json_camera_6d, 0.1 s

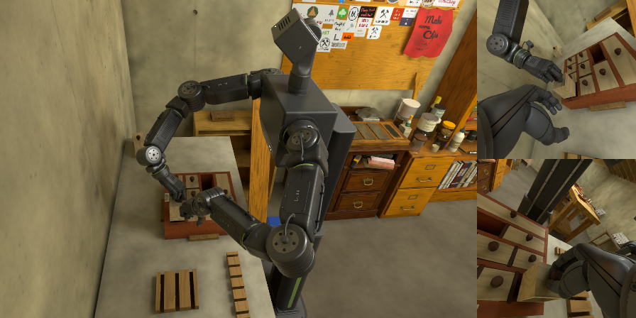R -233 148 1226, -10 80 59, 95 25 -18, 8, tips 13 29 104, 20 48 105, 5 50 105, -8 36 47, -18 35 43. L -148 203 1093, -9 79 61, 66 51 -55, 30, tips 12 -18 104, 20 -60 105, 5 -61 105, -9 -34 56, -18 -33 50. Base. Camera 1068, 9 -79 -61
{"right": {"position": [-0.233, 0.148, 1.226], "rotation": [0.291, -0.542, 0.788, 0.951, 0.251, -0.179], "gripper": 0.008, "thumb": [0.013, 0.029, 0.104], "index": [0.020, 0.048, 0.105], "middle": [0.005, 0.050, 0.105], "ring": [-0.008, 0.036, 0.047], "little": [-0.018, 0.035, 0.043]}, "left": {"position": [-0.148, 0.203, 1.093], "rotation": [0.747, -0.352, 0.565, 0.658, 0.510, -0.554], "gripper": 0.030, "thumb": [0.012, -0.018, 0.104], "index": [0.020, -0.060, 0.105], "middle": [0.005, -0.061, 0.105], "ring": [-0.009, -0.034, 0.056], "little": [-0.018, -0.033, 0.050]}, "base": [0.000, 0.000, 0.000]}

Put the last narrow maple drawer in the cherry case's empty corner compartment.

{"right": {"position": [-0.233, 0.150, 1.229], "rotation": [0.289, -0.540, 0.791, 0.951, 0.254, -0.175], "gripper": 0.000, "thumb": [0.013, 0.041, 0.099], "index": [0.019, 0.044, 0.103], "middle": [0.005, 0.040, 0.100], "ring": [-0.008, 0.035, 0.047], "little": [-0.018, 0.035, 0.043]}, "left": {"position": [-0.148, 0.202, 1.094], "rotation": [0.747, -0.351, 0.565, 0.658, 0.510, -0.554], "gripper": 0.030, "thumb": [0.012, -0.018, 0.104], "index": [0.020, -0.060, 0.105], "middle": [0.005, -0.061, 0.105], "ring": [-0.009, -0.034, 0.056], "little": [-0.018, -0.033, 0.050]}, "base": [0.000, 0.000, 0.000]}
